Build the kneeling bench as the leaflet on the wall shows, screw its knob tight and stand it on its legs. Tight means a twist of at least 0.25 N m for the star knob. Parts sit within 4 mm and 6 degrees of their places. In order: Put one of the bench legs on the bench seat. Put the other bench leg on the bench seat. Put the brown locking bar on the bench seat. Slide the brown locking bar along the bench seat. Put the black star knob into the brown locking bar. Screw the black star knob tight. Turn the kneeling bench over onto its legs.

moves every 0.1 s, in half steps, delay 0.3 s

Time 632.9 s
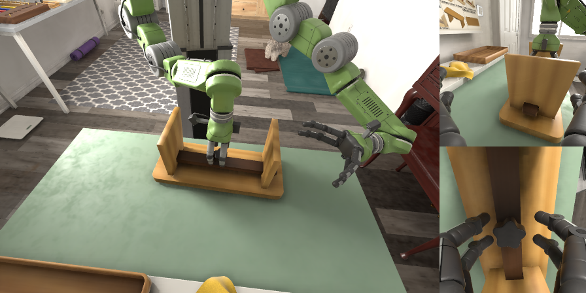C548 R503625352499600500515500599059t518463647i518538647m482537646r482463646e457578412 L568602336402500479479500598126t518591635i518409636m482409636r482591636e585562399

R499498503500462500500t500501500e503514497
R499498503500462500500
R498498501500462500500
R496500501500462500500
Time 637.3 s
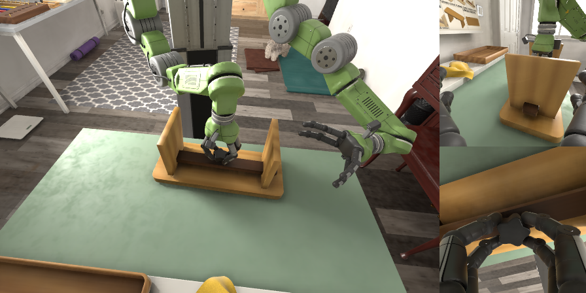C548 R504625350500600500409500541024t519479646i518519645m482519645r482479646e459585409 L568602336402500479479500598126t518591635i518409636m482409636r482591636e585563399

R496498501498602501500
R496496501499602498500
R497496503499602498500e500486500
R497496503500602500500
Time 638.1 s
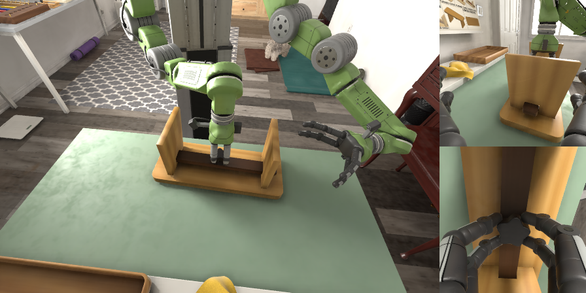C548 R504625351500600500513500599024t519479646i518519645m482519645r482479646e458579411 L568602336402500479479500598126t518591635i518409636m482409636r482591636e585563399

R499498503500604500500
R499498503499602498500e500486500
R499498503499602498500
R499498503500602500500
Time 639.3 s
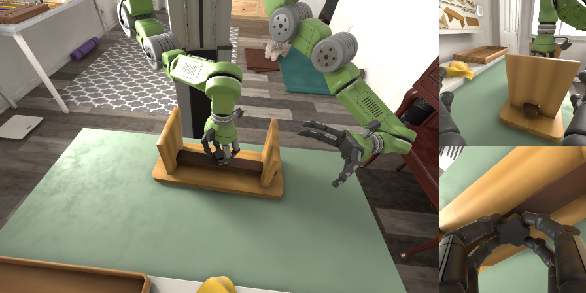C548 R504625351500600500569500427024t519479646i518519645m482519645r482479646e457571412 L568602336402500479479500598126t518591635i518409636m482409636r482591636e585562399

R501498502499602498500e501504497 Le501498497
R500498500499602498500
R500498500500600500500e501500497
R500498500500590500500
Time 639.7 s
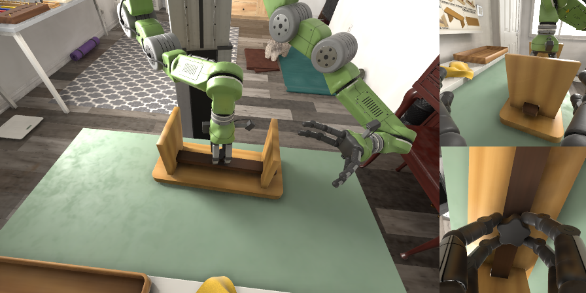C548 R504625351499600500501500400024t519479646i518519645m482519645r482479646e457572412 L568602336402500479479500598126t518591635i518409636m482409636r482591636e585563399

R500498500500570500500
R498498501498544501500
R498498501497520499500
hold
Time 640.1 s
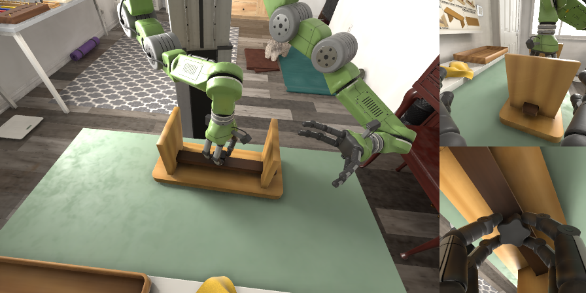C548 R504625351500600500435500424024t519479646i518519645m482519645r482479646e457571411 L568602336402500479479500598126t518591635i518409636m482409636r482591636e585563399

Rt500507498i500492498m500491498r500513496
R500498500500500500500t500508497i500490497m500489497r500515495
Rt500510497i500488496m500487496r500517494
Rt499511496i500485494m500484494r500519492
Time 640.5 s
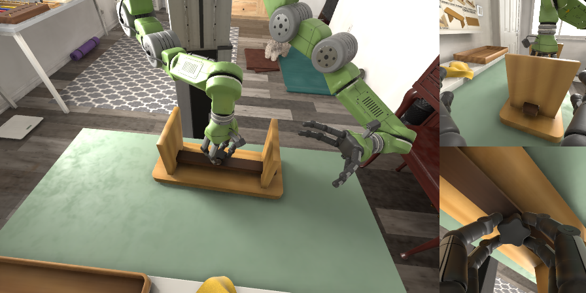C548 R504625351500600500421500439024t519479646i518519645m482519645r482479646e457570412 L568602336402500479479500598126t518591635i518409636m482409636r482591636e585563399

Rt500505499i500493498m500492498r500510497
Rt500499500i500500501m500500501r500499500
Rt500499500i500501500m500501500
Rt500498500i500501500m500502500r500498500
Rt500498500i500502500r500498500
Rt500497500i500503500m500502500r500498500
Rt500491500i500510500m500510500r500491500
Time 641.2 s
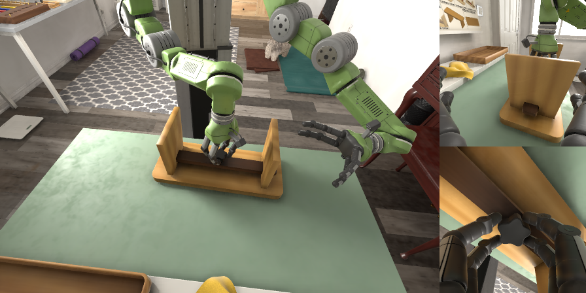C548 R504625351500600500421500439027t519478646i518521646m482522646r482477646e457570412 L568602336402500479479500598126t518591635i518409636m482409636r482591636e585563399

Rt500491500i500511500m500514499r500490500
Rt500493500m500510500
R496498501m500504500
Ri500502500r500499500
hold
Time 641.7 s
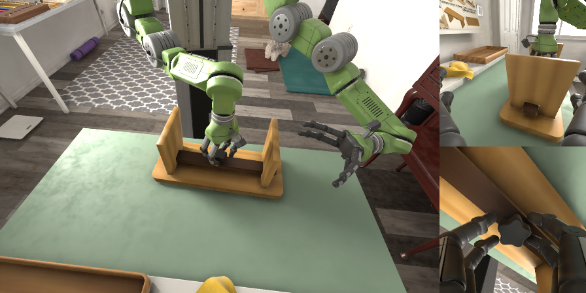C548 R504625351500600500421500439044t519470646i518529646m482530646r482470647e457570412 L568602336402500479479500598126t518591635i518409636m482409636r482591636e585563399

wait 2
R496500501500478500500e503512497 Le499498498
R496500501500452500500
R499500503500424500500
R499500503500402500500
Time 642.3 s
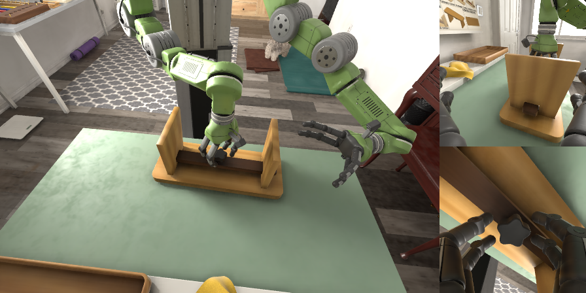C548 R504625351500600500421500439051t519467646i518533646m482534646r482466647e457570412 L568602336402500479479500598126t518591635i518409636m482409636r482591636e585563399

R498498501500394500500
R496498501500392500500
R496498501500390500500e504522494 Le500498500
R496500501500390500500
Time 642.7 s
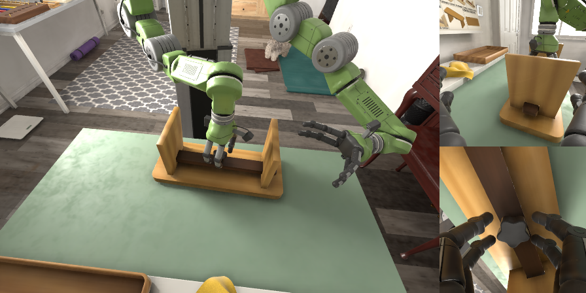C548 R504625351500600500462500407051t519467646i518534646m482534646r482466647e457573412 L568602336402500479479500598126t518591635i518409636m482409636r482591636e585562399

R498500501500392500500
R499500503501392502500
R499498503501392502500
R498498501500392500500e505520491
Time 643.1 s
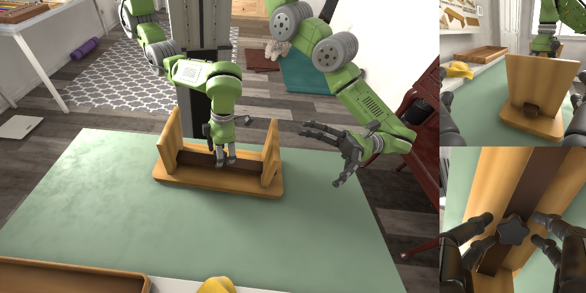C548 R504625351500600500541500409051t519467646i518534646m482534646r482466647e457577411 L568602336402500478478500598126t518591635i518409636m482409636r482591636e586562399

R498498501500392500500
R498498501500390500500
R498498501500392500500
R496500501500392500500
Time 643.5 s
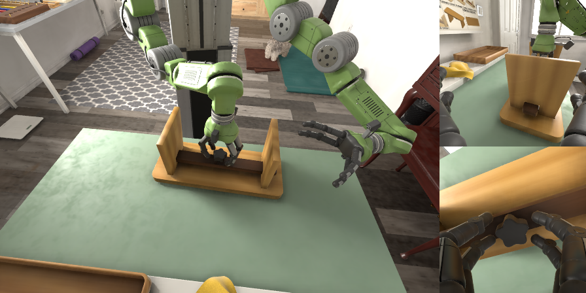C548 R504625351499600500590501457051t519467646i518534646m482534646r482466647e458581410 L568602336402500479479500598126t518591635i518409636m482409636r482591636e585562399

R497500503500392500500e503502497
R499500503501392502500
R498500501500392500500e503500497
R498498501500392500500
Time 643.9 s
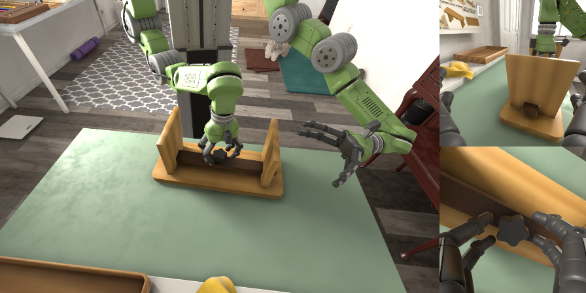C548 R504625351500600500590500544051t519467646i518534646m482534646r482466647e459584410 L568602336402500479479500598126t518591635i518409636m482409636r482591636e585563399

R496498501500390500500e502498499
R499498503500390500500
R497500503500392500500e502500499
R498500501500392500500e500500500
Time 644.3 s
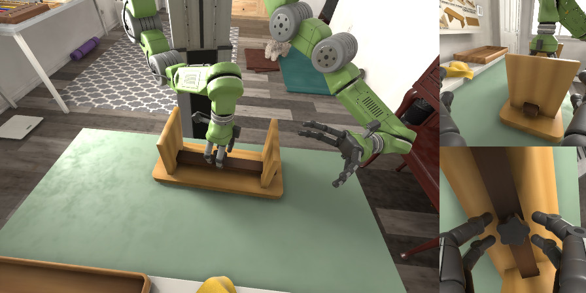C548 R504625351500600500531500595051t519467646i518534646m482534646r482466647e459585409 L568602336402500479479500598126t518591635i518409636m482409636r482591636e585563399

R498498501500390500500e501498497
R498498501500394500500e500500500
R496498501500414500500
R496498501500438500500
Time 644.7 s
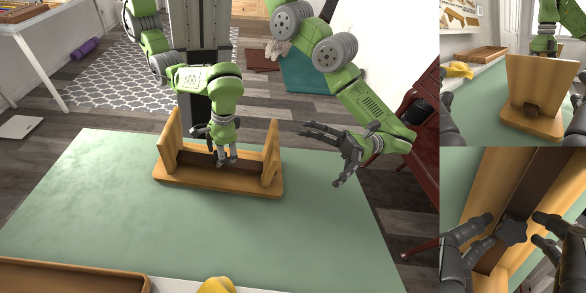C548 R504625351500600500452500588051t519467646i518534646m482534646r482466647e459584409 L568602336402500479479500598126t518591635i518409636m482409636r482591636e585562399

R498498501499466498500
hold
hold
hold
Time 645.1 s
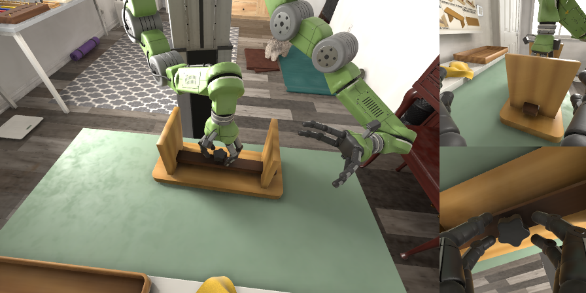C548 R504625350499600500409500542051t519467646i518534646m482534646r482466647e459585409 L568602336402500479479500598126t518591635i518409636m482409636r482591636e585562399

Rt499505500i500495500m500495500r500506500
Rt499510500i500489500m500489500r500511500
Rt500511500i500489500m500488500r500512500
Rt500511500i500489500m500488500r500512500
Rt500510500i500489500m500488500r500511500
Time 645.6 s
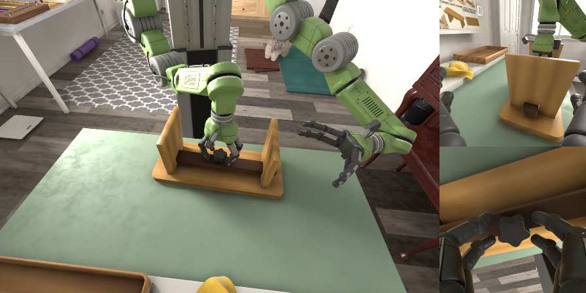C548 R504625350500600500407500538049t519468646i518533646m482533646r482467647e459585409 L568602336402500479479500598126t518591635i518409636m482409636r482591636e585562399

Rt500501499i500497499m500497499r500504498
Rt500506497i500490496m500491496r500510495
Rt500511495i500482492m500484492r500517492
Rt500508497i500489496m500491496r500511496
